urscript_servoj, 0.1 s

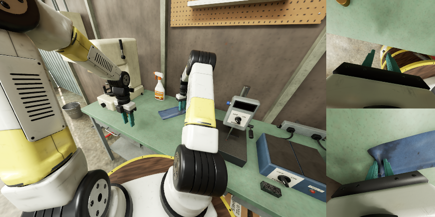R joints 19 49 -2 75 -8 53 -26, 676 -374 14, 0 2 -100, -18 98 2, 21. L joints -8 16 12 123 -17 46 -14, 465 50 132, 0 0 -100, -72 -70 0, 40. Camera -50 -23 569, 79 -20 -57, -25 -97 0
servoj([0.3275, 0.8520, -0.0358, 1.3116, -0.1337, 0.9312, -0.4502]) # right
rq_move(206) # right
servoj([-0.1464, 0.2802, 0.2016, 2.1449, -0.2904, 0.7976, -0.2440]) # left
rq_move(161) # left

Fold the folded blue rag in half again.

servoj([0.3245, 0.8544, -0.0390, 1.3133, -0.1371, 0.9280, -0.4468]) # right
rq_move(230) # right
